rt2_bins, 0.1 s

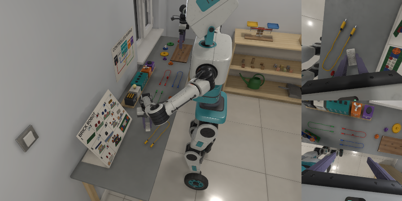R 270 -410 1095, 0 0 -100, 0 -100 0, 128. L 379 243 784, 1 -1 -100, 94 35 0, 31. Base. Camera 66 1166 1897, 22 -71 -67, -96 -27 -3

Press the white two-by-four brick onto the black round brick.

0 128 128 128 128 128 128 0 132 117 139 128 130 117 255 128 128 128
